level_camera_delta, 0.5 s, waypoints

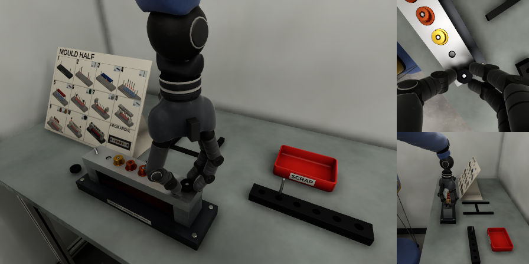R -26 308 309, 0 100 0, 90 0 44, 18, tips 0 -22 177, 15 19 177, -15 19 177. Base. Camera 435, 0 54 84, 100 1 0

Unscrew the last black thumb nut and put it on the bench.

R500499501500500500519t500490500i500509500m500510500 B500500500
